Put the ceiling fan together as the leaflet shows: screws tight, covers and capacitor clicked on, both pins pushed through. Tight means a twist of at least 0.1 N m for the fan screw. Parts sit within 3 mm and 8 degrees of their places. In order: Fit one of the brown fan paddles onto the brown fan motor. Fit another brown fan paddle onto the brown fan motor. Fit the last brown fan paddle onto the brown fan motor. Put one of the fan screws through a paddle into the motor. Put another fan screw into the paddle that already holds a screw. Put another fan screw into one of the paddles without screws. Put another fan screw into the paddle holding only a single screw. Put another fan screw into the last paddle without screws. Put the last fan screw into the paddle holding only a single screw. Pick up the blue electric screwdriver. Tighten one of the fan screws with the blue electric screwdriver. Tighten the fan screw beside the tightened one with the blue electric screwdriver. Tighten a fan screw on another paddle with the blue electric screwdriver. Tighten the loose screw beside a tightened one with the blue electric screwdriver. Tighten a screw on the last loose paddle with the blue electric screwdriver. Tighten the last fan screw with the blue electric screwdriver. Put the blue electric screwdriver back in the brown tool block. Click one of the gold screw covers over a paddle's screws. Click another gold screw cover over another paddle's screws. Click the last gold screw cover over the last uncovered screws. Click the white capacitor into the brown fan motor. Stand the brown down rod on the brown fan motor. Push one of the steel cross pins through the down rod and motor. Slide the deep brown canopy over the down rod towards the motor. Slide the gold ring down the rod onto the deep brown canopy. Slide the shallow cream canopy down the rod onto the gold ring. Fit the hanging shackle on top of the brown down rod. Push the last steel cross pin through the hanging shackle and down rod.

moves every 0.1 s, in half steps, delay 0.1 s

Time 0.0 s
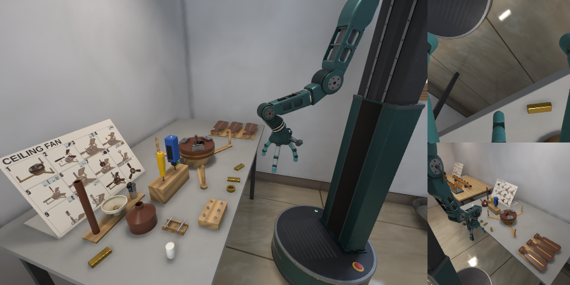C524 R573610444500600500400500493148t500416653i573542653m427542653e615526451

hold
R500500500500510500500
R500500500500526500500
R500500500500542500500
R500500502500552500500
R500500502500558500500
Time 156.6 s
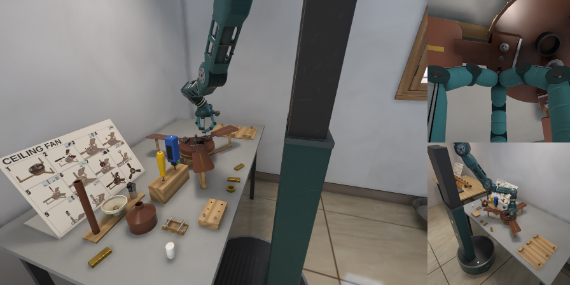C524 R489595499500600500406500466005t500489637i509505637m490506637e502515438

R496514501
R497516502
R500514503
R500508503
R498504501
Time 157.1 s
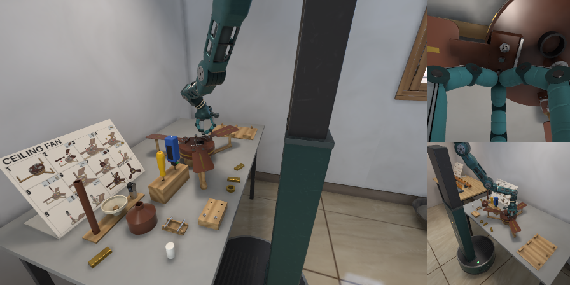C524 R488598499500600499406500466005t500489637i509505637m490506637e500513441

R499502498
R499502496
R500502497
R503502500
R501502504
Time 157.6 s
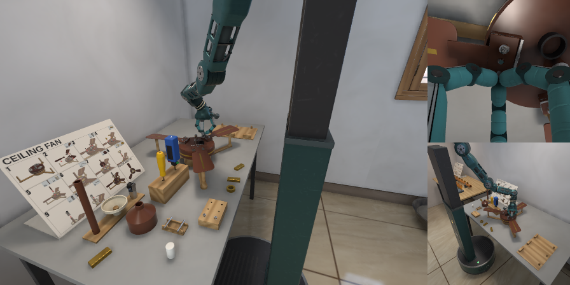C524 R488599499500600500406500466005t500489637i509505637m490506637e500513441

R498502501
hold
R499502496
hold
R503502498
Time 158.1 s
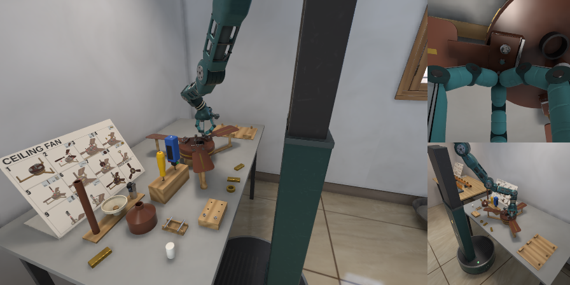C524 R488599499500600500406500466005t500489637i509505637m490506637e500513441

R503502500
R501502502
R498502501m506496495
hold
hold
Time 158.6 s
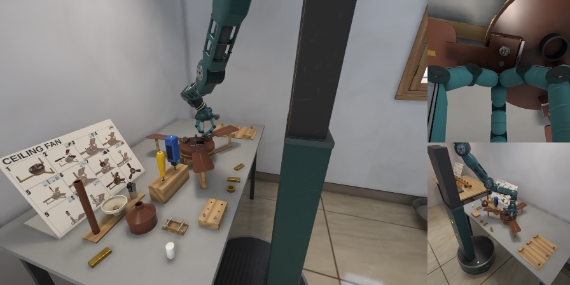C524 R488600499500600500406500466005t500490637i509505637m490506637e500513441

R498500501
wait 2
Rt500503498i495497496m505497497
Rt500501499i498499499m502499499
Rt500499500i501500500m499500500
Rt500498500i501501500m499501500
Rt500498500i502501500m498501500
Rt500497500i503502500m497502500
Rt500494500i506503500m494503500
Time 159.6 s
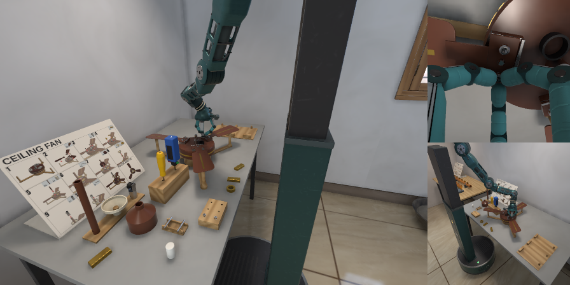C524 R488600499500600500406500466009t500487637i511506637m489507637e500513442

Rt500493500i506503500
Rt500495500
Rm498501500
hold
Ri500500499
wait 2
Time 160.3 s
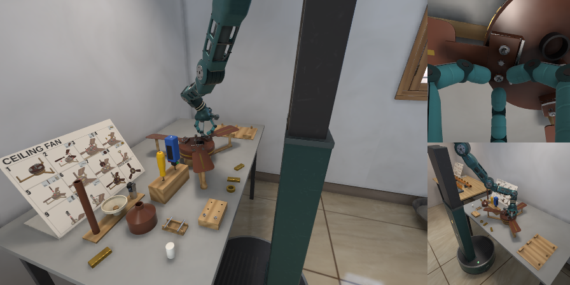C524 R488600499500600500406500466022t500480637i516509636m483510637e500513442

hold
R500474500
R500446503
R495418504502498499500
R487406502503494498500
R462412483502490499500
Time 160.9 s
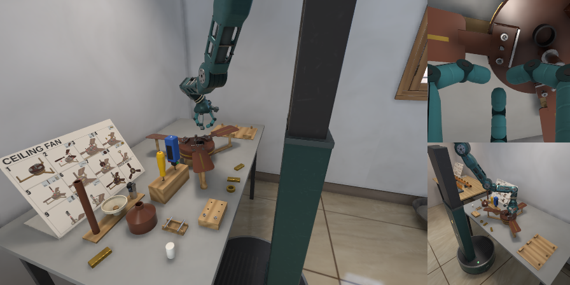C524 R486585500501600501407501464022t500480637i516509636m483510636e502516436

R437430459501486502500
R422452438502482503500
R417472425502478506500
R416484418502478506500
R418492416502478506500
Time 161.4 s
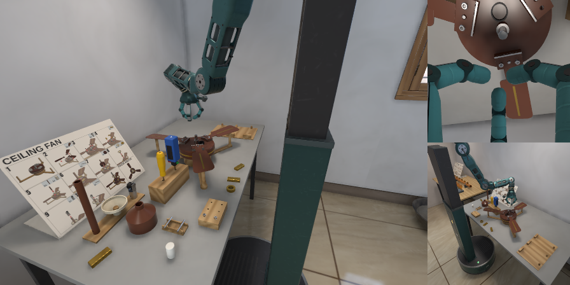C524 R467573484497600504414499449022t500480637i516509636m483510636e499520425

R423496413500476507500
R426498408500476507500
R436500403500476507500
R444502402500476507500
R454508402498476507500
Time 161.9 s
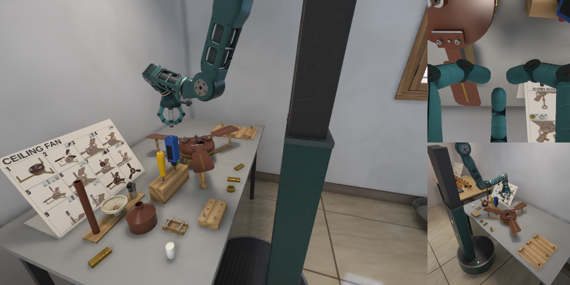C524 R449573460491599504427496432022t500480637i516509636m483510636e499522414

R458512404498476507500
R466510401498474507500
R472508399498474507500
R478506394498474507500
R483506390498474507500
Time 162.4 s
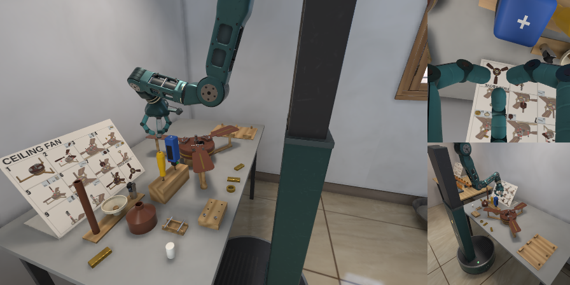C524 R440575434485599501444492417022t500480637i516509636m483510636e503524405

R491506387498474507500
R499506388496474505500
R508506390496474505500
R516508391495474506500
R526514391494472505500
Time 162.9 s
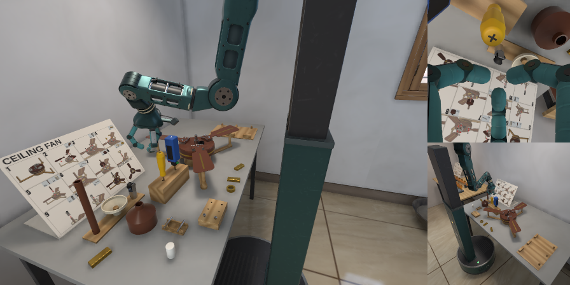C524 R441576404480598495466488407022t500480637i516509636m483510636e511526399

R534518392494472505500
R545518397495472504500
R556518398495470504500
R560516403494470502500
R565514409493470500500
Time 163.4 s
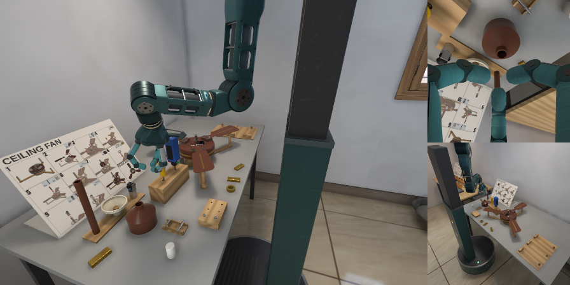C524 R453581377479597486492484402022t500480637i516509636m483510636e521527399

R574516418494472499500
R584518425494470499500
R589522439496470498500
R594528452498472497500
R596540468501476494500
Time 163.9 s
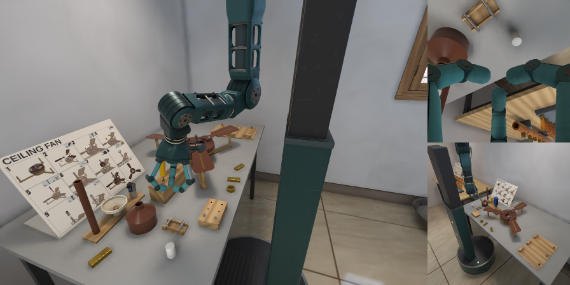C524 R475586359484597479517482403022t500480637i516509636m483510636e527526406

R592554484504478492500
R582568506509486488500
R568576524515494486500
R554580542519502486500
R541576549519508488500
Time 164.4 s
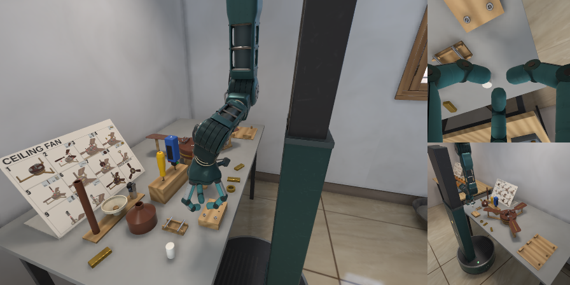C524 R495603361495599489525490404022t500480637i516509636m483510636e526526410

R528558544516508491500
R519538533512506493500
R515526524509506496500
R512520519506504498500
R506512511504502499500
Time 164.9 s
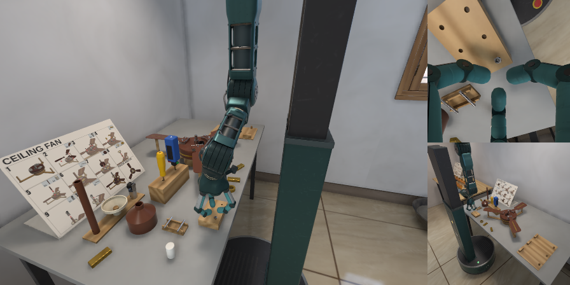C524 R500614370499600499519499402022t500480637i516509636m483510636e525526408

hold
hold
hold
R500518500499500498500
R500536500
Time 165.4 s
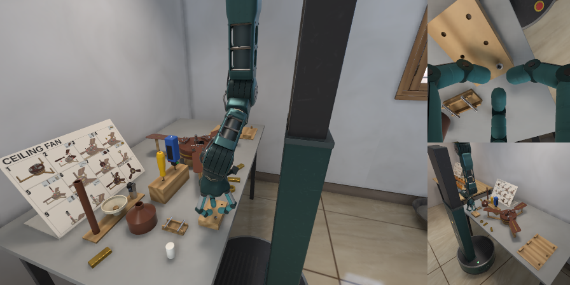C524 R501616371500600500519500402022t500480637i516509636m483510636e525526407

R500534500
R500522497
hold
hold
R500500500
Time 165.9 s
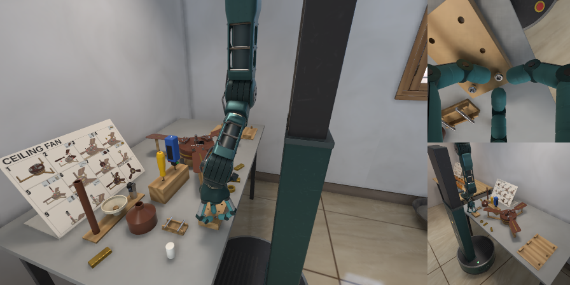C524 R501621370500600500518500402022t500480637i516509636m483510636e524527404

hold
Rt500503500i498499500m502499500
R500502500t500505500i496498500m504497500
R501504502t500505500
R501504502t500505500i496498500m504497500
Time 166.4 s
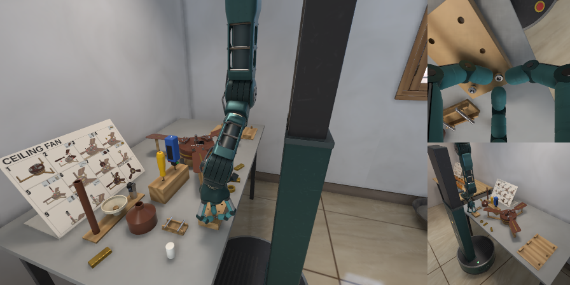C524 R501622371500600500518500402014t500485637i514508636m486508637e524527404

Rt500504500i496498500m504497500
Rt500504500i496498500m504497500
Rt500504500i496498500m505497500
Rt500505500i496498500m505497500
Rt500501499i498499499m502499498
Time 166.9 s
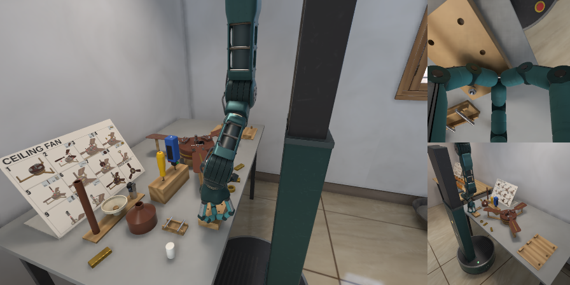C524 R501622371500600500519500402005t500490638i510506638m491505638e524527404

Rt500503497i495497496m505497495
Ri495497495
R500500500t500503497
R502492499i494497495m506497495
R500480497t500504497
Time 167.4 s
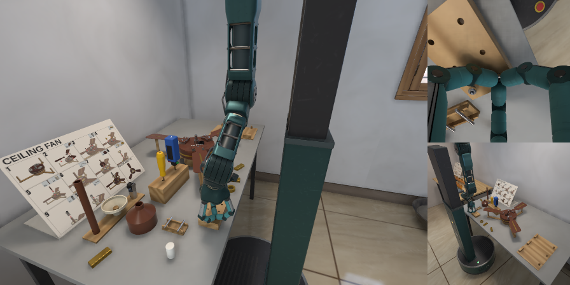C524 R501621371500600500519500402005t500490636i510506637m491505637e524527404

R494464489496496501500
R483450478492494503500
R471436457488488507500
R460428443483486510500
R451422444481486512500
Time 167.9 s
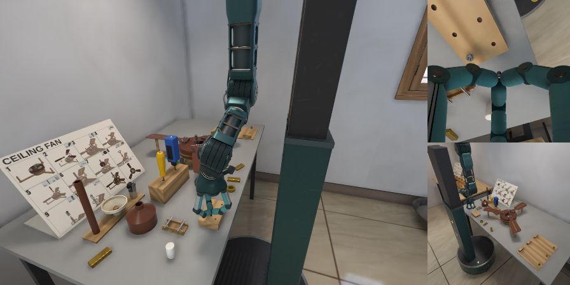C524 R495607362496600491526492404005t500490636i510506637m491505637e525526408

R445416456481486512500
R441410471484490512500
R435410486488494514500
R425418506492500513500
R415428523497504510500
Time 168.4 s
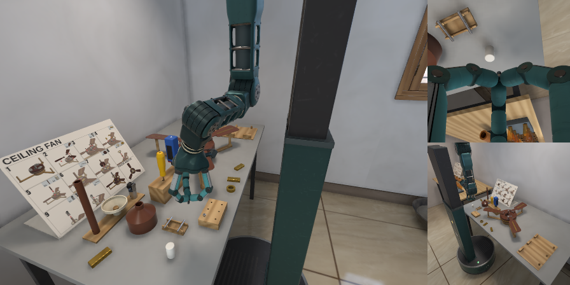C524 R479585356487597478534483408005t500490636i510506637m491505637e527526408

R411442541500510507500
R412454556505514506500
R416464572508518504500
R424470582508520501500
R434476589507520500500
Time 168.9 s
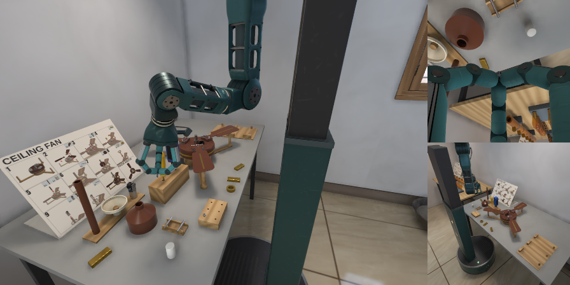C524 R457573371482597483523487404005t500490636i510506637m491505637e525527402

R444480592508522497500
R456486598508522497500t500503498i493496495
R464490602509522496500
R474492606508524494500
R486492608508524494500
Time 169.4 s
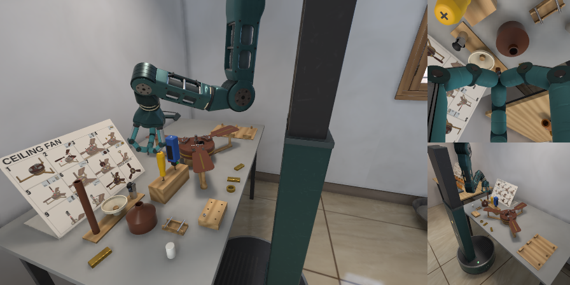C524 R446569397483598492504492400005t500490636i510506637m491505637e519527400

R495494614507524492500
R500494614507522492500
R507496614505522494500
R515500614504524492500
R521504609504524492500
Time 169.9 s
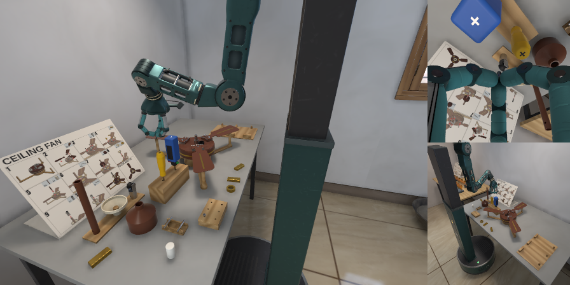C524 R447567427489599498483496402005t500490636i510506637m491505637e514526402

R529506606504522492500
R538508604503522490500
R548508601503522490500
R557514597501522492500
R561522589501522492500
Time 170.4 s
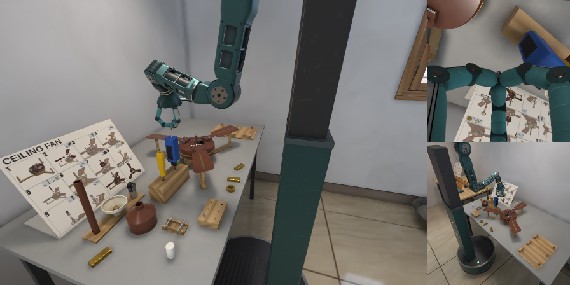C524 R458569454496600501464499407005t500489637i509505636m491505637e511526407

R570540575501520492500
R573560558501518494500
R563580535499512496500
R546588515500506497500
R528576501500504500500
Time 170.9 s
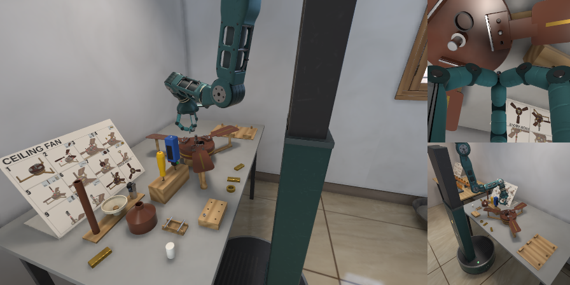C524 R474585467501600500452500412005t500489637i509505636m491505637e514526408

R515556494
R505540494
R502530493
R502516496
hold
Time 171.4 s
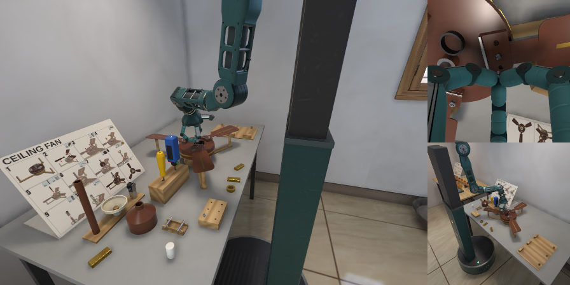C524 R476595466501600500451500413005t500489637i509505636m491505637e516526407

hold
hold
R498506497
R496514495
R498516497
R499512498
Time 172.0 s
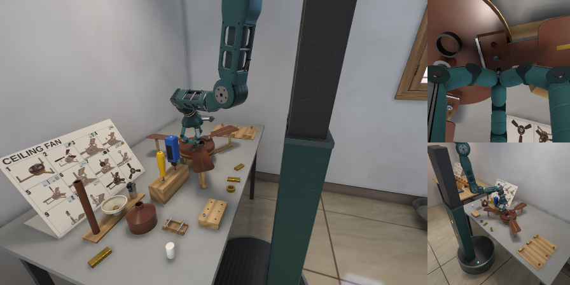C524 R476597465501600500451500413005t500489637i509505636m491505637e515526407

R497508500
R497504500
R499502498
R500502497
R503502498
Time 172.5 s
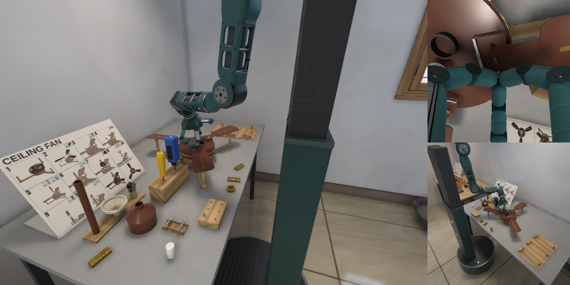C524 R476599465500600500451500413005t500489637i509505636m491505637e515526407

R504502502
R502502503i495497496m505497497
R498502501t500503498i496498497m504497498
hold
R499502496t500504497i496498497m505497497
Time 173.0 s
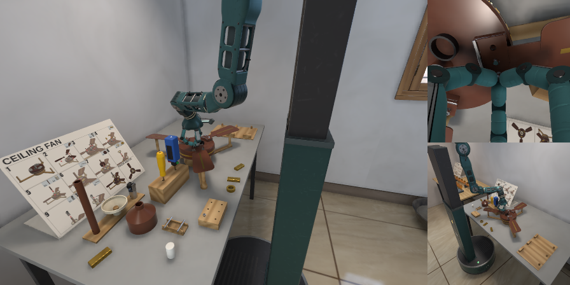C524 R476599465500600500451500413005t500489637i509505636m491505637e515526407

R502502496i495497496m505497496
R503502498m506496495
R503504500
hold
R498504501
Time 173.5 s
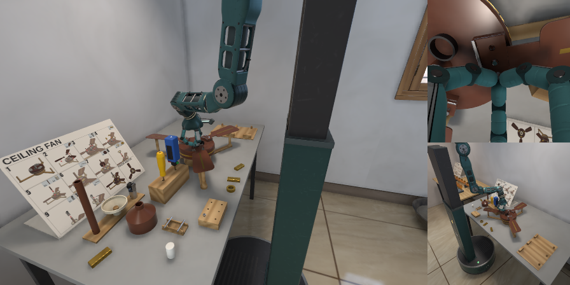C524 R476599465500600500451500413005t500489637i509505636m491505637e515526407

R497504500
hold
R499504498
hold
hold
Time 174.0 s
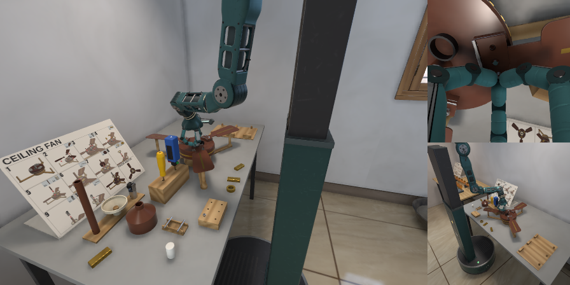C524 R476599465500600500451500413005t500489637i509505635m491505637e515526407

R499498498
R500492497
R499482498
R500476500
R500482500t500505496i496497497m506495495
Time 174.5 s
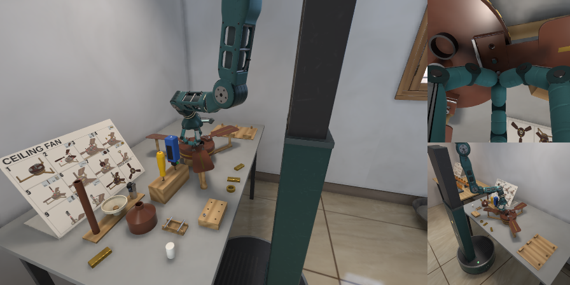C524 R476597465500600500451500413005t500489637i509505635m491505637e516526407

Rm506495495
Rm506495495
R498500501t500504497i498498499m504496497
Rm504496497
Rm504496497
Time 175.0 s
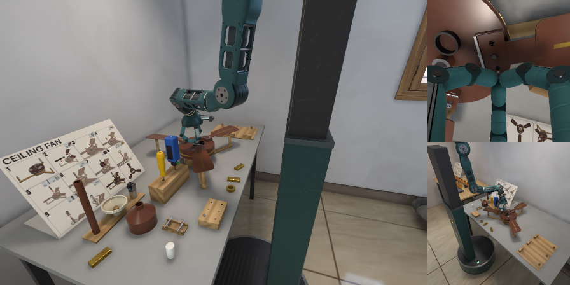C524 R476595465500600500451500413005t500489637i509505636m491505637e516526407

R500504500m504496496
R498510501m504496496
R498512501m504496496
R498510501m504496496
R500508500m504496496
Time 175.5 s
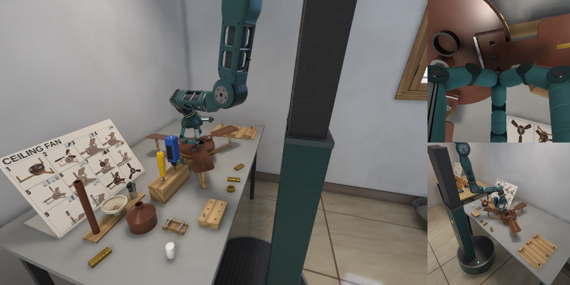C524 R476597465501600500451500413005t500489636i509505636m491505637e515526407

R502506499m504496496
R502504499i498498498m504496496
R501504502i498498498m504496496
Ri498498498m504496496
R497502500i498498498m504496496
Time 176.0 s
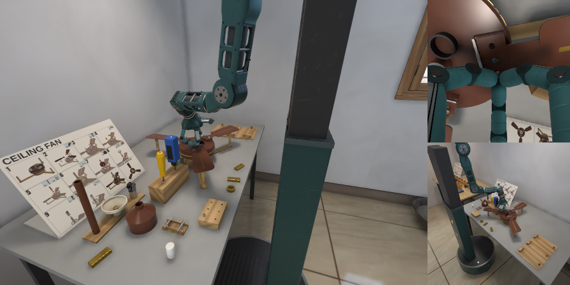C524 R476599465500600500451500413005t500489636i509505636m491505637e515526407

R498502497m504496496
R501502494m504496496
R505502496i498498498m503496497
R506502501i498498498m503496497
R502502503i498498498m503496497
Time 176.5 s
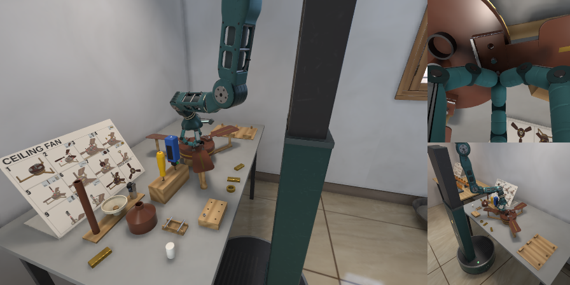C524 R476599465500600500451500413005t500489636i509505636m491505636e515526407

R497502502i498498498m503496497
R496502501i498498498m503496497
R498502497i498498498m503496497
Ri498498498m503496497
R500504500i497497498m504495497
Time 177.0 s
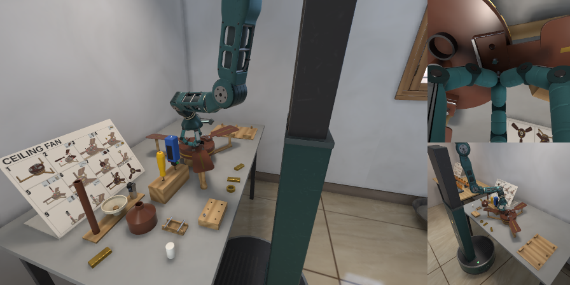C524 R476599465500600500451500413005t500489636i510506636m491505636e515526407

Ri496497497m505495496
Rt500505497i496497497m505495496
Ri496497497m505495496
Ri496496497m505495496
Ri495496497m505495496
